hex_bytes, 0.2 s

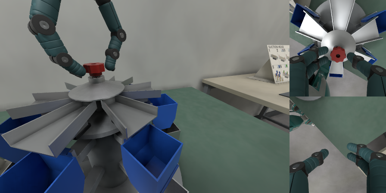R 329 -74 213, 0 100 0, 33 0 94, 38, tips 0 -28 146, 12 27 147, -12 27 147. L -82 24 173, -1 100 -3, 66 2 75, 38, tips 0 28 146, 12 -27 146, -12 -27 147. Base. Head -18 26. Camera 315, 0 44 90, 100 0 0

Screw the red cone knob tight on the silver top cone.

800800800800800800B2F80080080080080080080080080080B7FE7FA7D17D52A0B37800800800800800800800800800800800800800800
